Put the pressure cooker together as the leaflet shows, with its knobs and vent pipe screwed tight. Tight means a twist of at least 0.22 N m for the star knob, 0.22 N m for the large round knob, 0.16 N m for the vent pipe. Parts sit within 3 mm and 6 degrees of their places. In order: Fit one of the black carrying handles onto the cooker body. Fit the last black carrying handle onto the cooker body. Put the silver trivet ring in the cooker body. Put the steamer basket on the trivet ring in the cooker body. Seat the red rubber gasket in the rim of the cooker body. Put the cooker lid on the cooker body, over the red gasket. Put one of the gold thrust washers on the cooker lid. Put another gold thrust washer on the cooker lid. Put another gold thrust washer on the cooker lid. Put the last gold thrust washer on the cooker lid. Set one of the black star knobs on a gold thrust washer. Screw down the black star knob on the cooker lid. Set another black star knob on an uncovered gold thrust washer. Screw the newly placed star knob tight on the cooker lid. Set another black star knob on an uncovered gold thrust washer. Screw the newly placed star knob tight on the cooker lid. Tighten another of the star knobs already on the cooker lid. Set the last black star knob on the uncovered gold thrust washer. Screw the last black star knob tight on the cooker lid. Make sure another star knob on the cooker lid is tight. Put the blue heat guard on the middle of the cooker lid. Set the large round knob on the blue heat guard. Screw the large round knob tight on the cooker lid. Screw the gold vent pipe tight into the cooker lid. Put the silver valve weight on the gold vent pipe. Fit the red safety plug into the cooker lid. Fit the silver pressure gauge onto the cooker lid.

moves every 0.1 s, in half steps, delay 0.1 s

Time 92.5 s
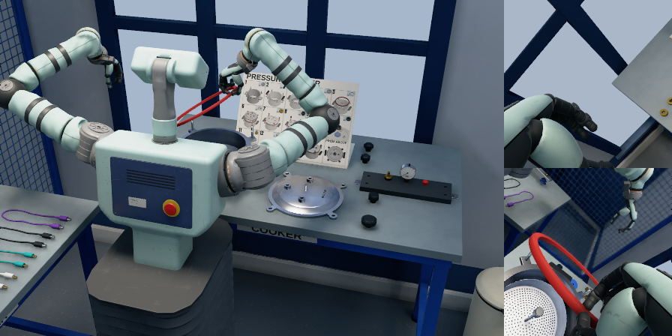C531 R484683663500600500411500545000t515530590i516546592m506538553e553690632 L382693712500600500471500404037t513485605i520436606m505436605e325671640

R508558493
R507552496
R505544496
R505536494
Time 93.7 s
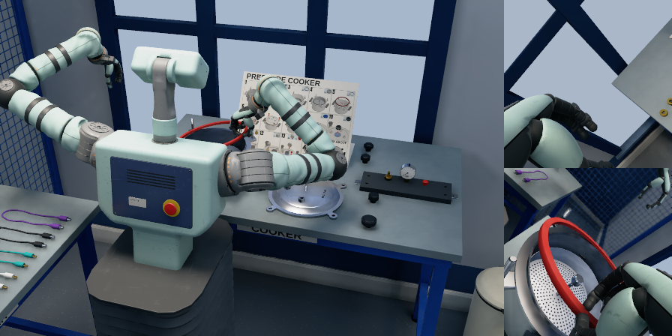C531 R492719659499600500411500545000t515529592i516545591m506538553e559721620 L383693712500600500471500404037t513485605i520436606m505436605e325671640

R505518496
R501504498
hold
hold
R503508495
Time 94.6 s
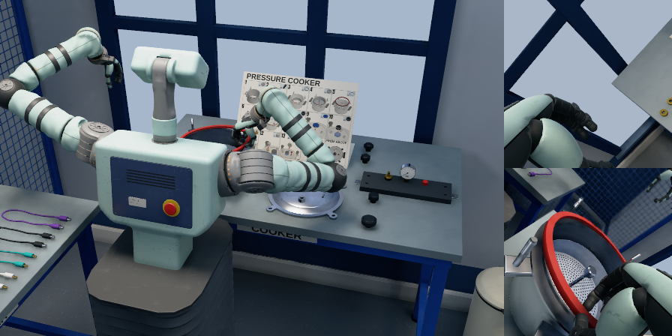C531 R493727658500600500411500545001t515528592i516545591m506538553e559729615 L383693712500600500471500404037t513485605i520436606m505436605e325671640

R503516495
R503508495
R501502498
hold
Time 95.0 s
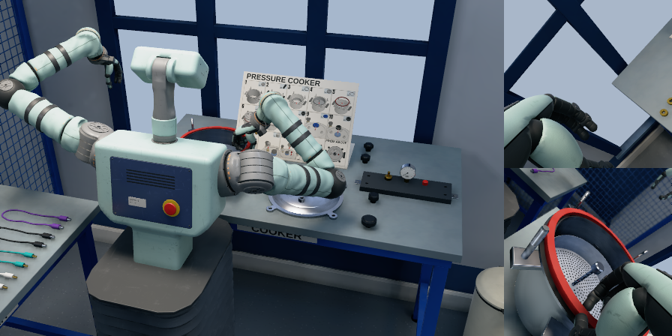C531 R493731657500600500411500545001t515528592i516545591m506538553e558733613 L382693712500600500471500404037t513485605i520436606m505436605e325671640

Ri503486490
Rt501513494i502489493
R503496497t501504498i501496498
Rt500499500i499500500
R501496498t500498500i500501500
Rt500498500i500502500
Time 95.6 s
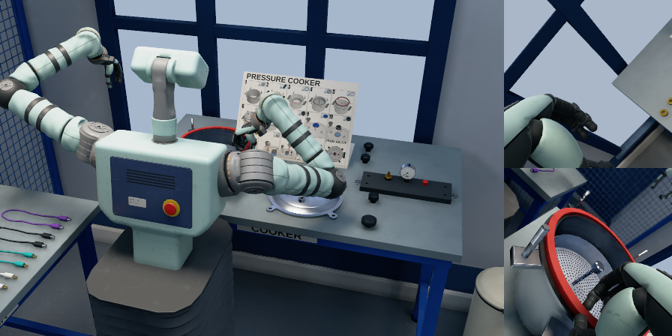C531 R493731657500600500411500545002t516527592i516546591m506538553e558733613 L382693712500600500471500404037t513485605i520436606m505436605e325671640

R501496498t500498499i500502499
Rt500495499i499507499m500500501
Rt499496499i498508500m500499505
Rt499498499m500498506
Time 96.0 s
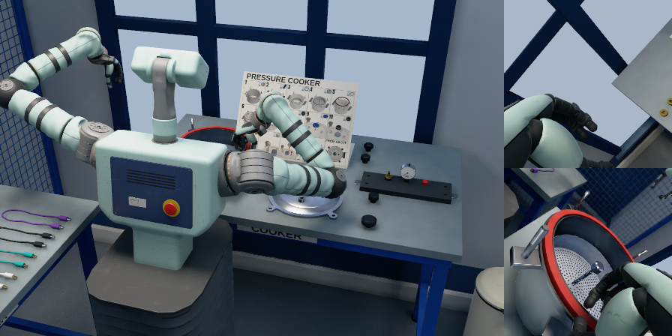C531 R494730657500600500411500545009t515523591i515551590m506538553e558732613 L383693712500600500471500404037t513485605i520436606m505436605e325671640

Rt499500499i499503501m500499506
Rm500500505
R501494498t500501500
R501482498
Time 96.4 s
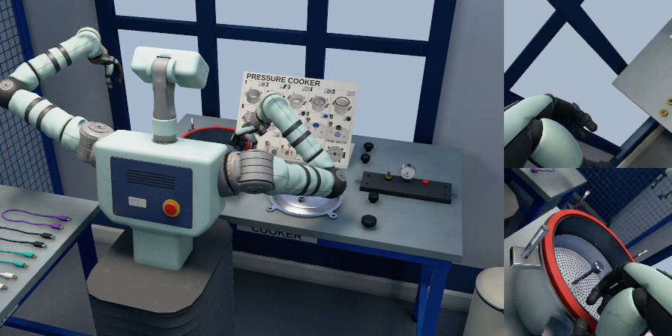C531 R494730657500600500411500545011t514522591i514555591m506536561e558732613 L383693712500600500471500404037t513485605i520436606m505436605e325671640

R506470498t500499500i500501500e503482510
R535470498500494500500t500499500m500500501e515484493
R568478496502488499500i500501500e527488471
R588498493500484500500e527502452
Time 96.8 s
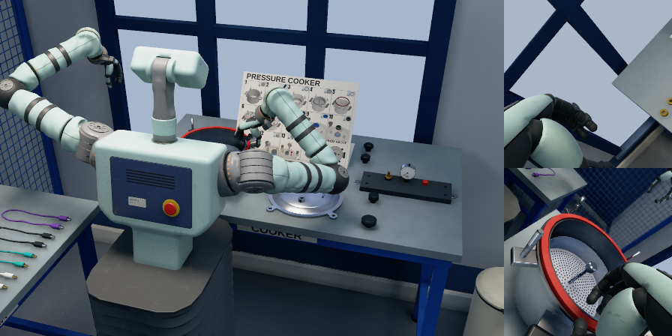C531 R499725657500600500409500542012t514522591i514556591m506536562e560729613 L382693712500600500471500404037t513485605i520436606m505436605e325671640

R597520490500482500500e522514441
R595538484500482500500e517522439
R590548479499482498500e511526440
R583556477499480498500
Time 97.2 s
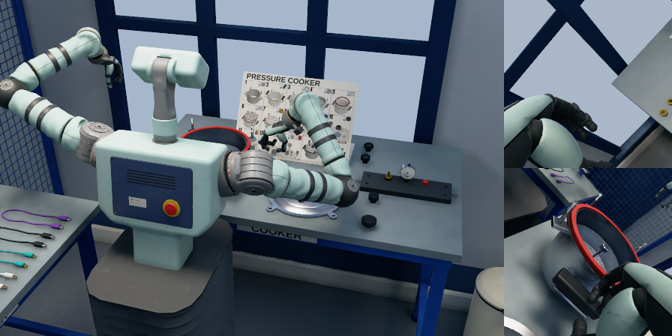C531 R519731655499600500405499530012t514522591i514557592m506536562e565732601 L383693712500600500471500404037t513485605i520436606m505436605e325671640

R578560475499480498500
R576556469499482498500
R574548467501484498500
R558534472501488498500e511492461
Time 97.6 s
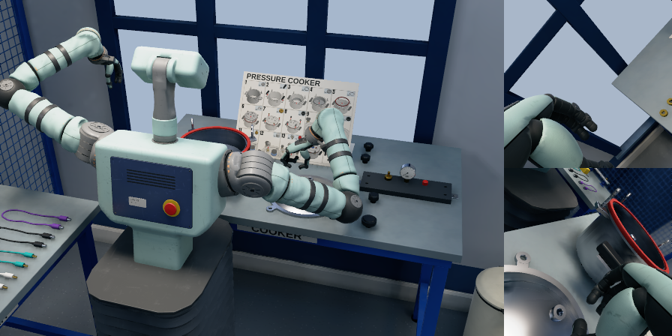C531 R536743650499600501401498516012t514522591i514557592m506536562e567736588 L383693712500600500471500404037t513485605i520436606m505436605e325671640

R538520480499492496500e512488476
R517508489
hold
hold
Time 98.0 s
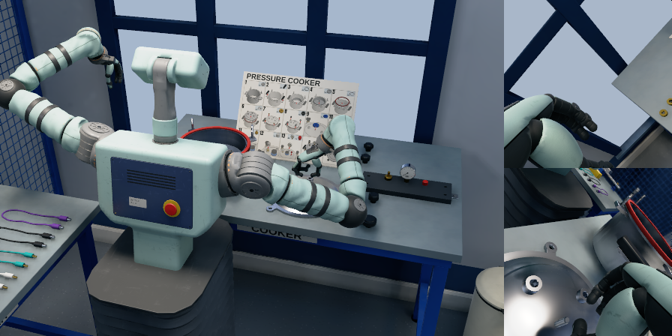C531 R544748646500600501401500512012t514522591i514557592m506536562e569735581 L383693712500600500471500404037t513485605i520436606m505436605e325671640

R499498498500500500500
R499500498
R499512498
R499528498
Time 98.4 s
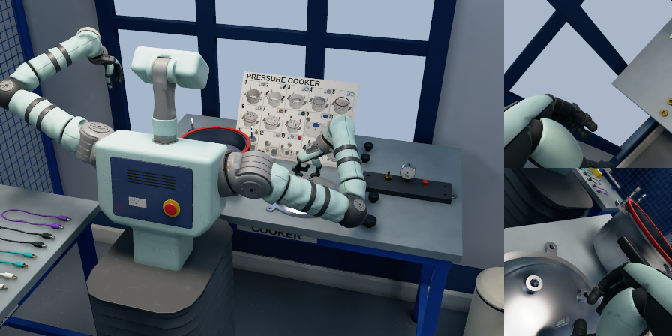C531 R543748646500600501401500512012t514522591i514557592m506536562e569735581 L383693712500600500471500404037t513485605i520436606m505436605e325671640

R498540499
R498542499
R499534498e482528501
R499522498t500503500i500497500e485520505
